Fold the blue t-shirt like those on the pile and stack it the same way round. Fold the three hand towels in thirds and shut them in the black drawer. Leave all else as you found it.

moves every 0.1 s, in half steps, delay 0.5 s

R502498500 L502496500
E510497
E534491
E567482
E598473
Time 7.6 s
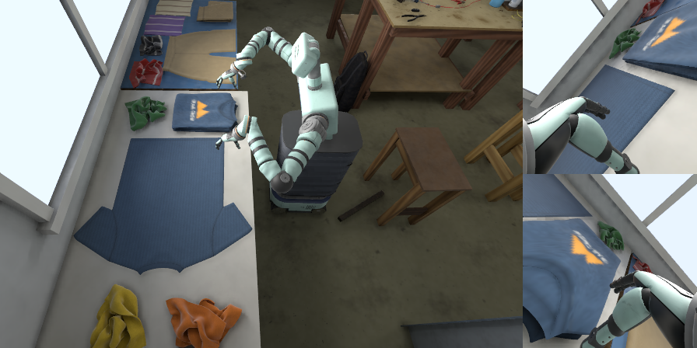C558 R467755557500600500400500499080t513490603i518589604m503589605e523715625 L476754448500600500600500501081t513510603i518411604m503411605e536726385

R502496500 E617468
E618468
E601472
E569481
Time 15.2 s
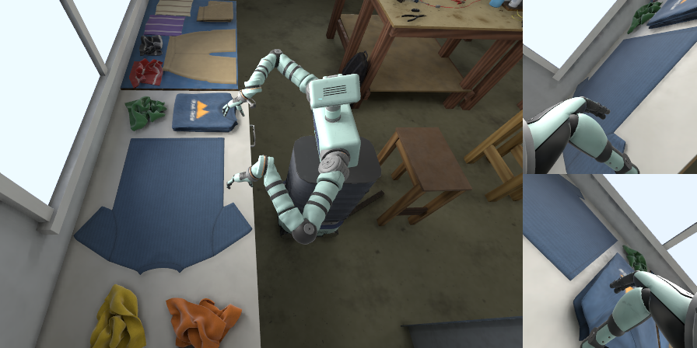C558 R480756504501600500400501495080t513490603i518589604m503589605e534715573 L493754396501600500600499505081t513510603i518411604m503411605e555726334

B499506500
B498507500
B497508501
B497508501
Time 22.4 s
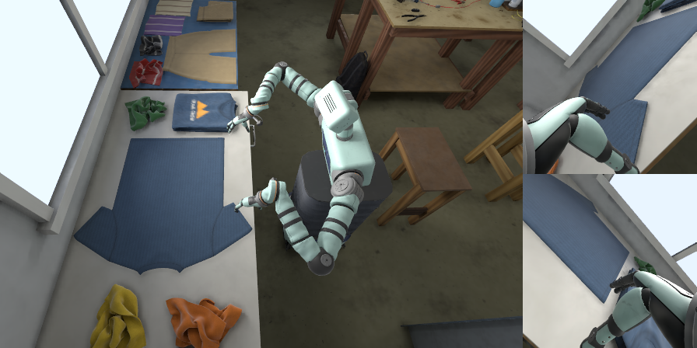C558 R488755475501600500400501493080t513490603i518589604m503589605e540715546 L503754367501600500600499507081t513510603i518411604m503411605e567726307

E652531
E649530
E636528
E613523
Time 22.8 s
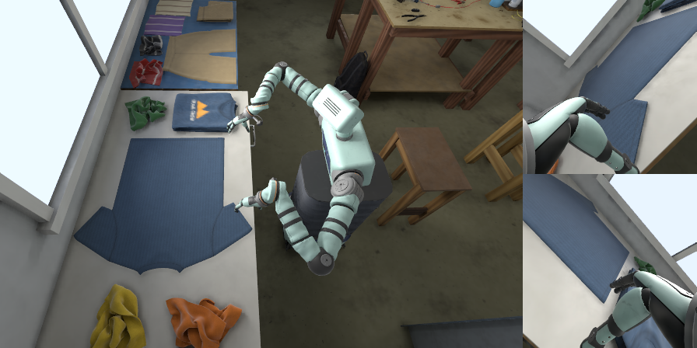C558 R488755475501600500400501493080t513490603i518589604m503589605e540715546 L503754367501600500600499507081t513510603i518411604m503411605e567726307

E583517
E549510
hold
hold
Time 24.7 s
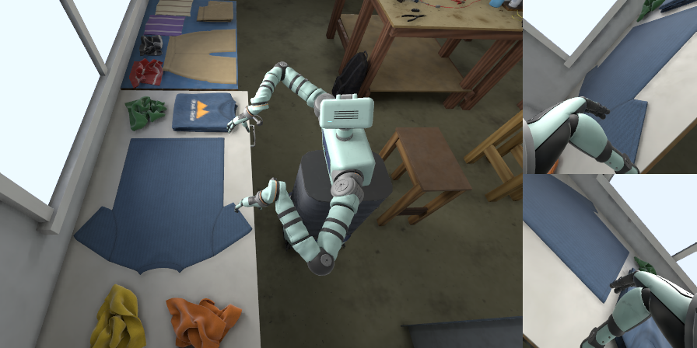C558 R488755475501600500400501493080t513490603i518589604m503589605e540715546 L503754367501600500600499507081t513510603i518411604m503411605e567726307

E322496
E318496
E317496
E320496
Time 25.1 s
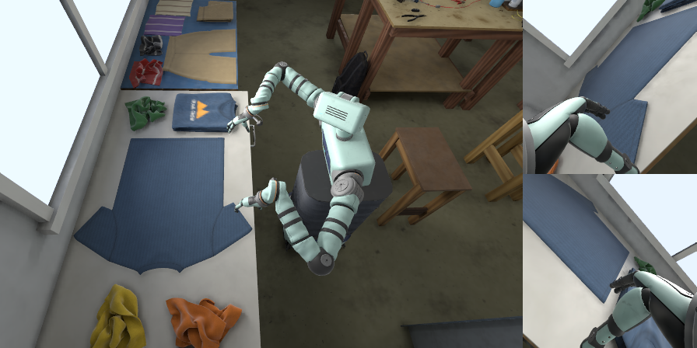C558 R488755475501600500400501493080t513490603i518589604m503589605e540715546 L503754367501600500600499507081t513510603i518411604m503411605e567726307

E326496
E336496
E348496
E363497
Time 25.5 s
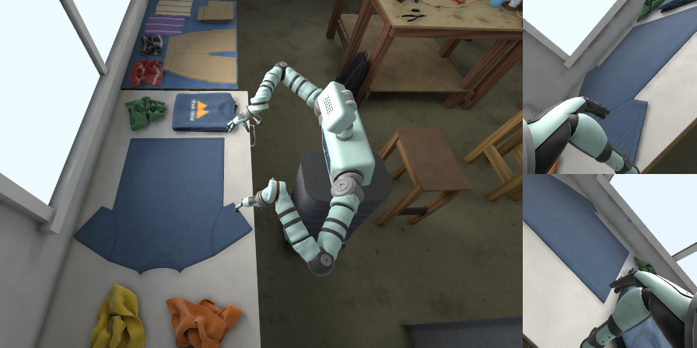C558 R488755475501600500400501493080t513490603i518589604m503589605e540715546 L503754367501600500600499507081t513510603i518411604m503411605e567726307

E380497
E400498
E422498
E445499
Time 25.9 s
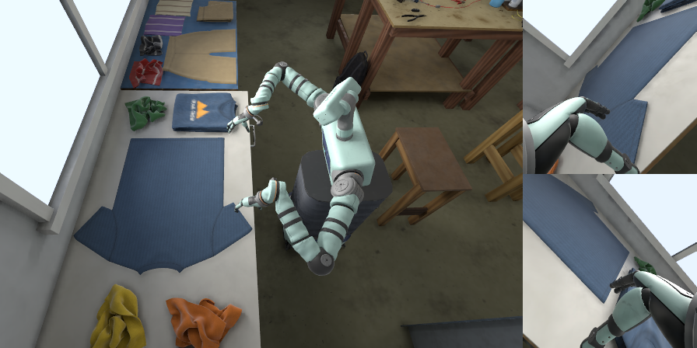C558 R488755475501600500400501493080t513490603i518589604m503589605e540715546 L503754367501600500600499507081t513510603i518411604m503411605e567726307

hold
hold
hold
hold
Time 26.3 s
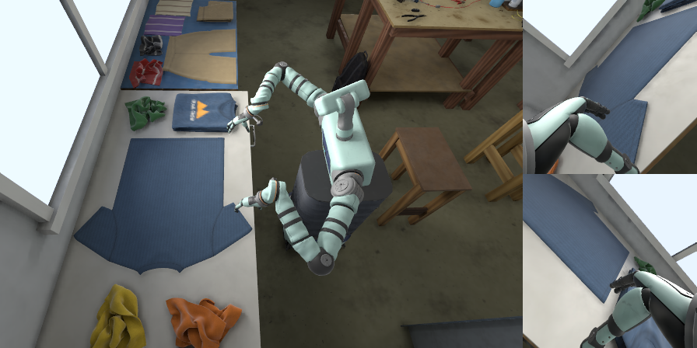C558 R488755475501600500400501493080t513490603i518589604m503589605e540715546 L503754367501600500600499507081t513510603i518411604m503411605e567726307

hold
hold
hold
E501499
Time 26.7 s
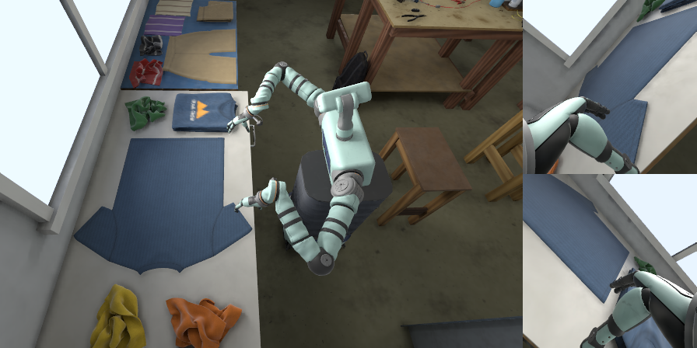C558 R488755475501600500400501493080t513490603i518589604m503589605e540715546 L503754367501600500600499507081t513510603i518411604m503411605e567726307

E513498
E536496
E566493
E597489
E623486
E643484
E655483
E659482
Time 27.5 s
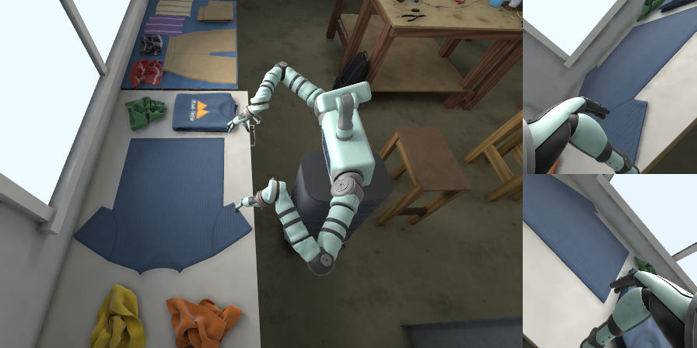C558 R488755475501600500400501493080t513490603i518589604m503589605e540715546 L503754367501600500600499507081t513510603i518411604m503411605e567726307

E654483
E641484
E621487
E594490
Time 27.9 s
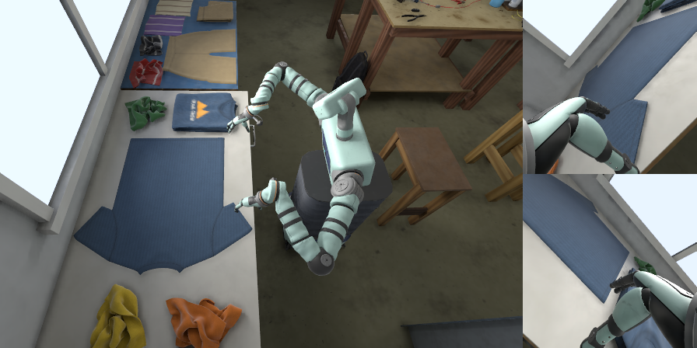C558 R488755475501600500400501493080t513490603i518589604m503589605e540715546 L503754367501600500600499507081t513510603i518411604m503411605e567726307

E562493
hold
hold
hold
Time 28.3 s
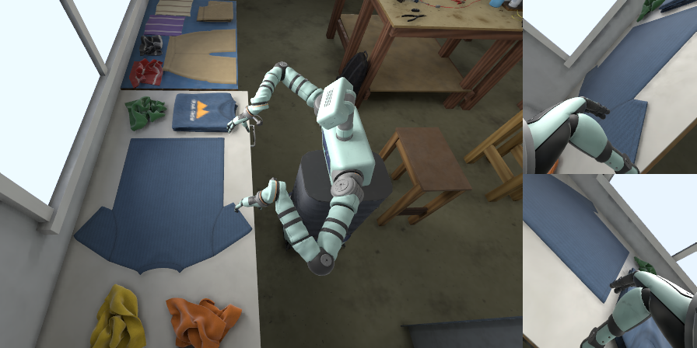C558 R488755475501600500400501493080t513490603i518589604m503589605e540715546 L503754367501600500600499507081t513510603i518411604m503411605e567726307

hold
hold
hold
hold
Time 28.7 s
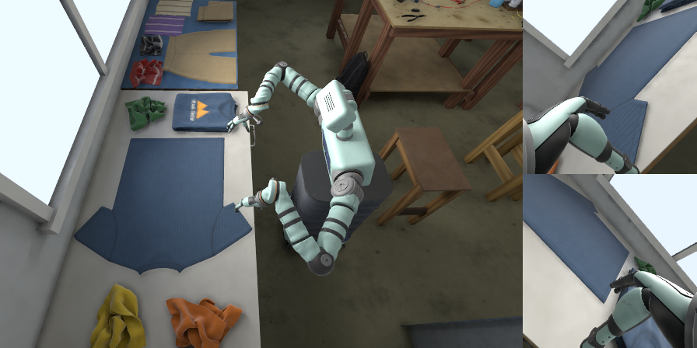C558 R488755475501600500400501493080t513490603i518589604m503589605e540715546 L503754367501600500600499507081t513510603i518411604m503411605e567726307

R488508502t500505501i500495501m500494500 L499508496t500495501i500505501m500506500
R473518504t500511501i500489501m500489500 L495518491t500489501i500511501m500511500
R467524506t500511501i500487501m500488500 L493524491t500489501i500513501m500512500
R465526505t500512500i500489500m500488500 L493526489t500488500i500511500m500512500
R463528505t500508500i500494500 L494530487t500492500i500506500
R459530505t500509500i500495500m500497500 L492532487t500491500i500505500m500503500
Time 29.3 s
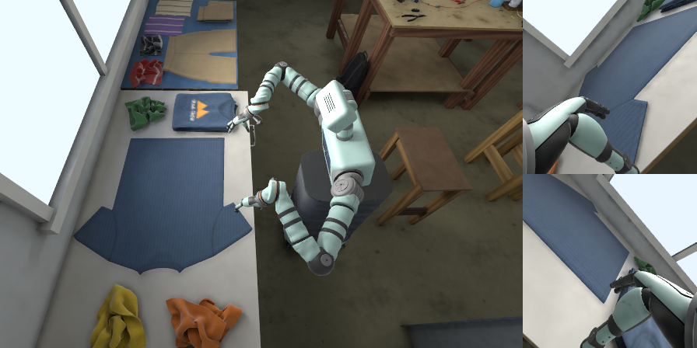C558 R488755475501600500400501493080t513490603i518589604m503589605e540715546 L503754367501600500600499507081t513510603i518411604m503411605e567726307

R459530505t500501500i500499500m500498500 L492532487t500499500i500501500m500502500
R459530505t500503500i500498500 L492530487t500497500i500502500
R461530505t501517498i500489499m500493499 L492528487t501483498i500511499m500507499
R463530505500498502500t500501500i500499500m500498500 L492526487t500499500i500501500m500502500
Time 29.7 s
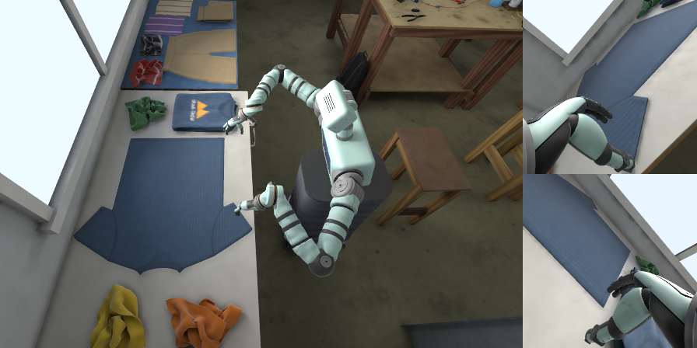C558 R480761476501600500400501493060t513502605i518575606m503576605e538719544 L502760365501600501600499506061t513498605i518425606m504424605e568729306

R465526505t500505500i500496500m500496500 L493524489500498502500t500495500i500504500m500504500
R469520502t499493500i500503500m500501500 L495520491t499507500i500497500m500499500
R484510502i500502500 L499512494i500498500
Rm500501500 L502502498500500500500m500499500
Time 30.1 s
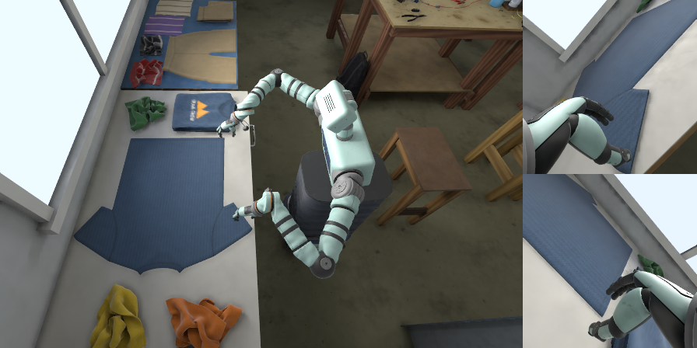C558 R471768477501600500400501493050t513508605i518571606m503572605e535723541 L499768362501600501600499506051t513492605i518429606m504428605e570733306

Rt500498500 Lt500502500
hold
hold
hold
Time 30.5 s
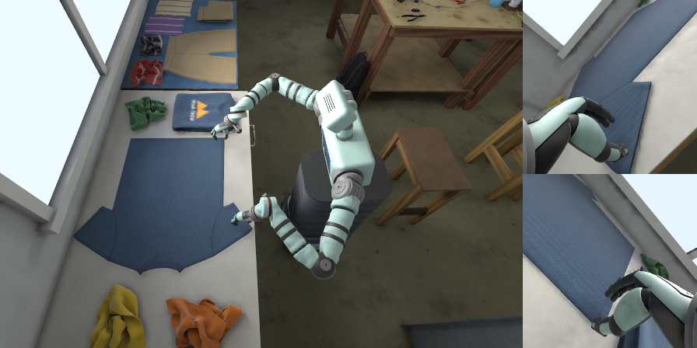C558 R463775478501600500400501493040t513515605i518566606m504568605e533728538 L497774359500600500600500507040t513486605i518434605m504432605e572736306

R502496500 L502494502
R502494500 L502492502
hold
hold
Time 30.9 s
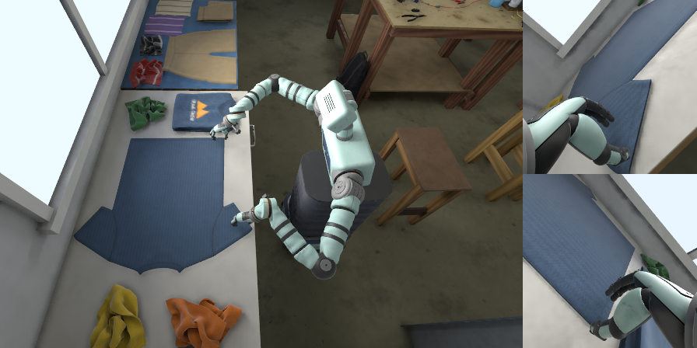C558 R462775478500600500400500493046t512510604i518568606m503569605e533728538 L497774359500600501600500507046t512490604i518432606m504431605e572737306

hold
L502498500
R504500501 L502500500
R504502501 L502502500
R502502502
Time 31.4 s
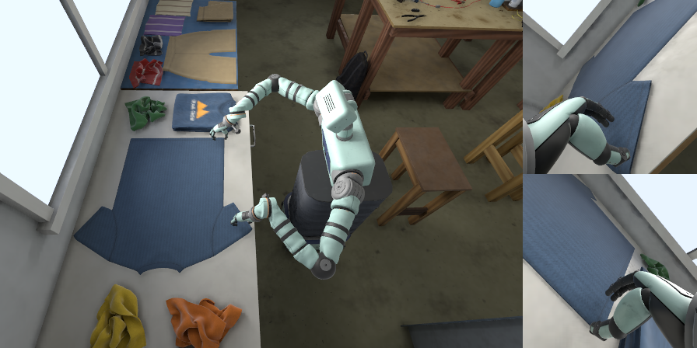C558 R462775478500600500400500493046t512510604i518568606m503569605e533728538 L497774359500600501600500507046t512490604i518432606m504431605e572737306

R502502500 L502502500
R502502500 L502502500
R502502500 L502502500
R502502500 L502502502
R502502500 L502502502
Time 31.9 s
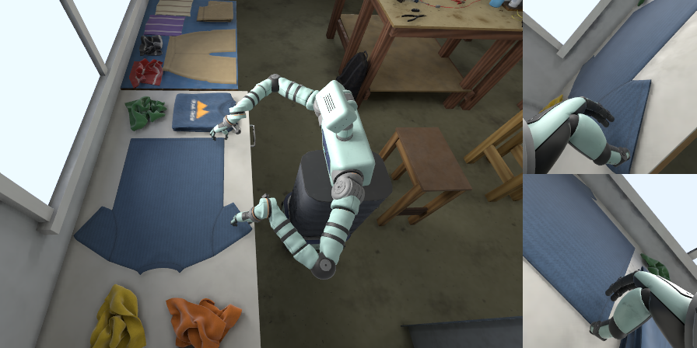C558 R462775478500600500400500493046t512510604i518568606m503569605e533728538 L497775359500600501600500507046t512490604i518432606m504431605e572737306

R502504500 L502502500
R502504500
R502502500 L502500500
R502500502 L502500500
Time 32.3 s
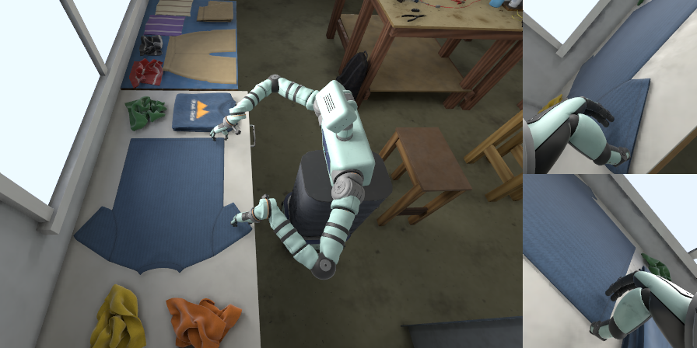C558 R462777478500600500400500493046t512510604i518568606m503569605e533729538 L497776359500600501600500507046t512490604i518432606m504431605e572737306

hold
hold
hold
R502500500 L502500500
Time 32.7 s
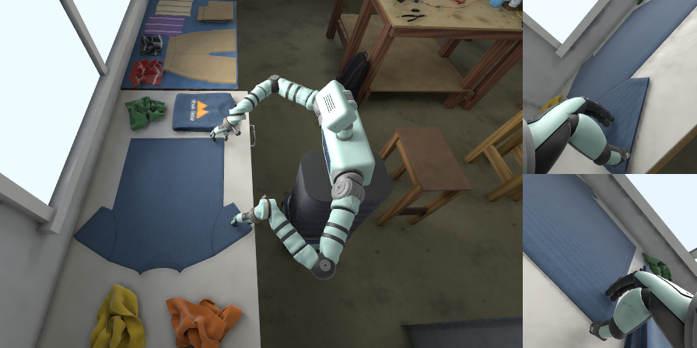C558 R462778478500600500400500493046t512510604i518568606m503569605e533729538 L497777359500600501600500507046t512490604i518432606m504431605e572738306

R502504498499500504500 L504502501500500502500
R502506498499500506500 L504504503499500504500
R500506500499500504500 L502506502499500506500
R500506500500500502500 L502506500
R500504500 L502506500500500502500
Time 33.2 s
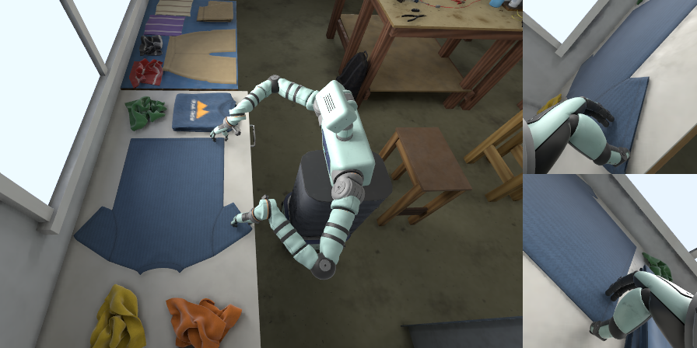C558 R462778478500600500400500493046t512510604i518568606m503569605e533729538 L497777359500600501600500507046t512490604i518432606m504431605e572738306

R500504500500500500500
L500504500
hold
Rm500501501 L500502500t502501501
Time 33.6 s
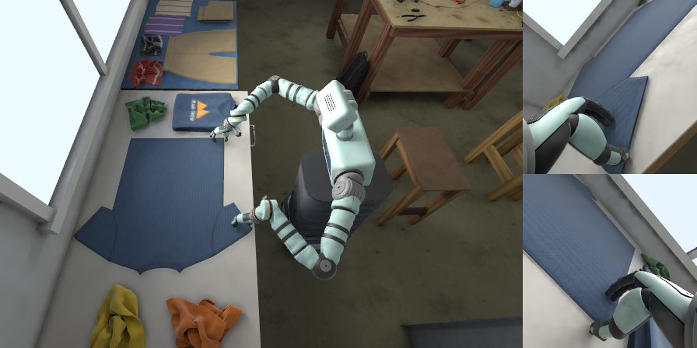C558 R462779478497600500400497493046t512510604i518568605m503568605e533731538 L497778359497600500600503507046t512490604i518432606m504431605e573739306

R500502500
hold
Rt501501500 L502502500
Ri500501499 L502500500
Lt502501500
R502500500t501502501
L502502500
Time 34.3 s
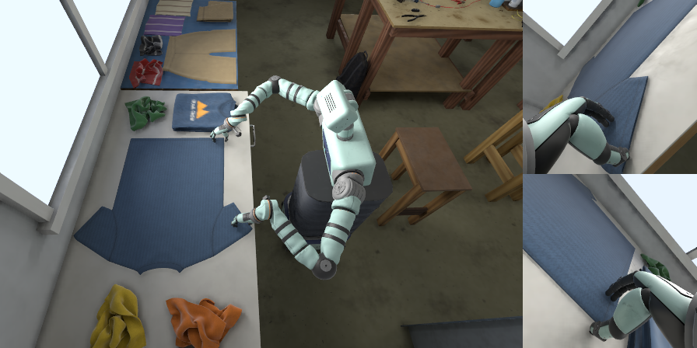C558 R462779478497600500400497493046t512509604i518568606m503568605e533731538 L497778359497600500600503507046t512490605i518431606m504431605e573740306

R502502500i500500501
hold
Rm500501500 Lt502501500
hold
Rt501501500
hold
Rt501503500i500495500m500495500 Lt501495500i500505500m500505500
Lt500495500
Ri500495500m500495500 Li500505500m500505500
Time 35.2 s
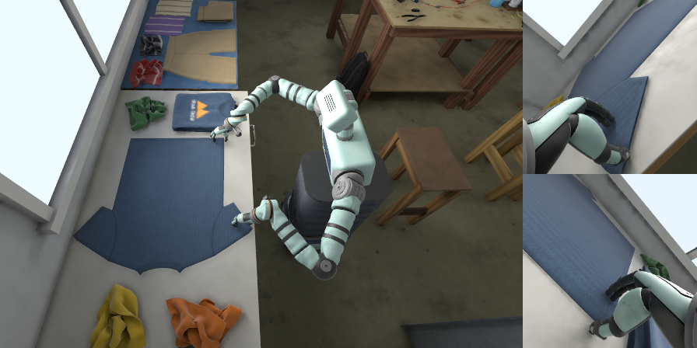C558 R462779478497600500400497493046t512510605i518569606m503569606e533731538 L497778359497600500600503507046t513490604i518431606m504431605e573739306

R500502500i500494500m500494500 L500502500t500495500i500506500m500505500
Rt500504500i500494500 Li500506500m500505500
Ri500494500m500494500 Lt501496500i500506500m500505500
Rt500505500i500494500m500494500 Lt501496500i500506500m500505500
Rt500506500i500493500m500494500 Lt501495500i500506500m500505500
Rt500507500i500493500m500494500 Li500507500m500505500
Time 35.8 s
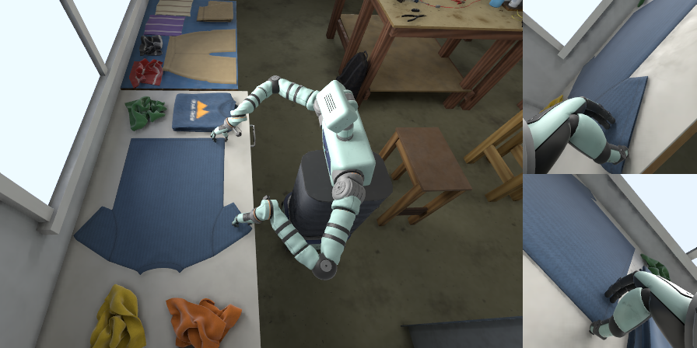C558 R462779478497600500400497493040t512510605i518563606m503563606e533731538 L498778359497600500600503507036t512487604i518438606m504438605e573740306

R502504500t500507499i500493499m500494499 Lt500495500i500507499m500505500
Rt500508499i500493499m500494499 Lt500495500i500507499m500505500
Rt500508500i500493500m500495500 Lt500495500i500506500m500505500
Rt500506500i500495500m500496501 Lt501495500i500505500m500505500
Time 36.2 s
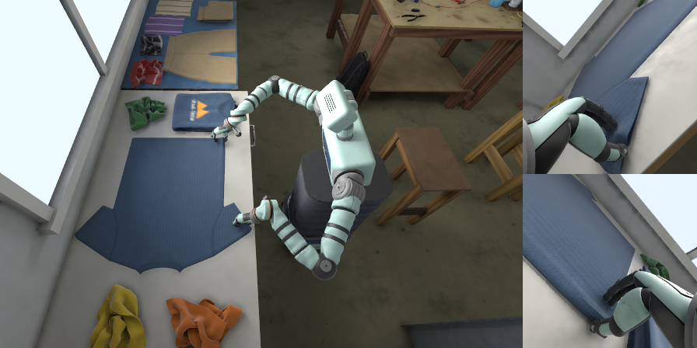C558 R462779478497600500400497493032t512513605i518557606m504557606e533731538 L497778359497600500600503507028t512484604i518444606m504443605e573740306

R502502500t500506500i500494500m500496501 Lt501494500i500505500m500505500
Rt500506500i500493499m500495500 Lt501494500i500506499m500505500
Rt500507500i500493499m500494500 Lt500494500i500506499m500505500
Rt500507499i500493498m500494499 Lt500494500m500506500
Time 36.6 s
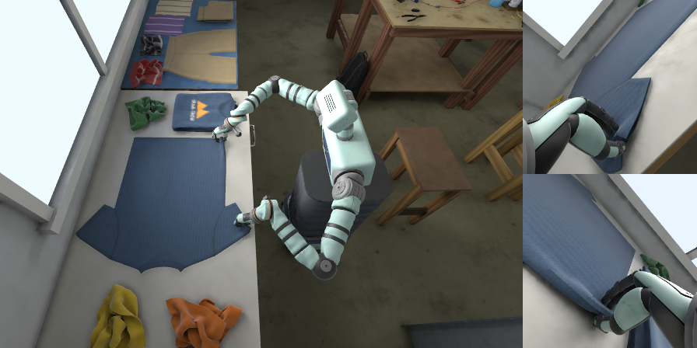C558 R462779478497600500400497493017t512520605i518550605m504550605e533731538 L497778359497600500600503507017t512480604i518452605m504449605e573740306

Rt500509499m500494499 Lt500494500i500503499m500506500
Rt500506499i500498499m500499500 Lt500493499m500506499
Rt502518494i498489496m500495498 Lt502485495i498509496m500505497
Rt503531486i497481490m501490495 Lt504472488i497518491m501509494
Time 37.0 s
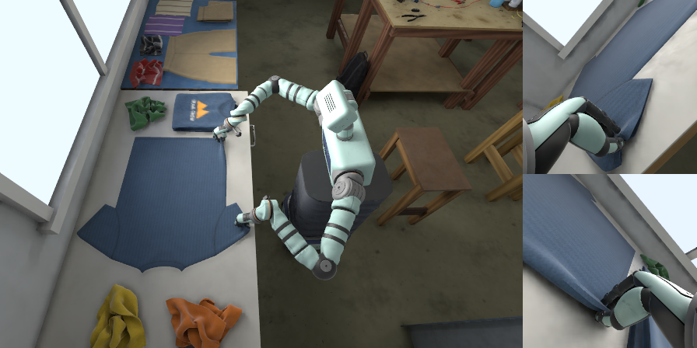C558 R462779478496600500400496493006t513525605i518544606m504545606e533731538 L497778359497600500600503507005t512474605i518458605m504454606e573740306

Rt505539478i496476485m501487492 Lt506463479i497525485m501512492
hold
hold
Li496523486
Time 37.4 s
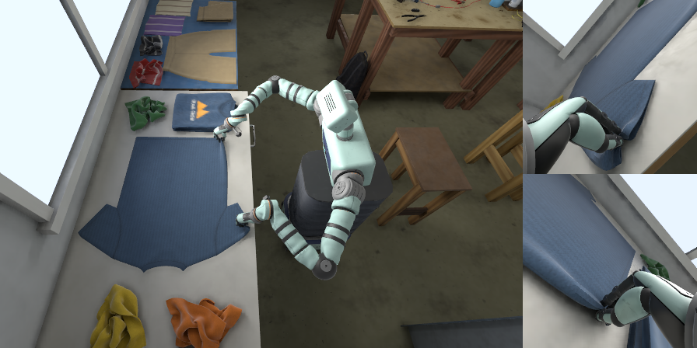C558 R462779478497600500400497493001t513527606i518541605m503541606e533731538 L497778359497600500600503507000t512472605i518460605m503460606e573740306

Lm501512493
L502498500
R502496500500500498500 L504490501500500498500
R504490501 L504482501501500496500
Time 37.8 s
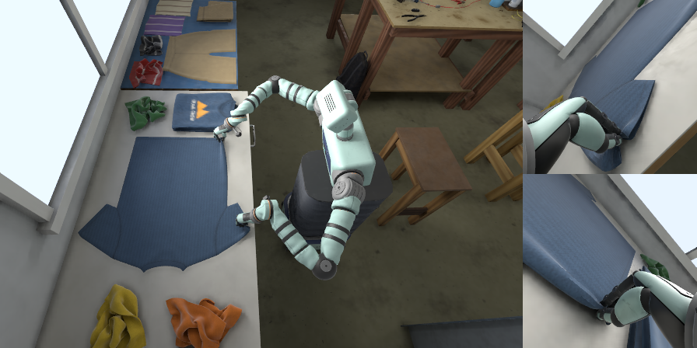C558 R462779478497600500400497493000t513529605i518541605m504541605e533731538 L497778359497600500600503507000t512471605i518461604m504461605e573740306

R508482503499500496500 L508474501501500496500t506463479
R512478504499500496500 L514472502501500496500
R514480502501500496500 L516472502499500496500
R514482500501500494500 L516474502501500494500
R518484502501500494500 L518476502501500494500
R522484503501500494500 L522478503501500494500
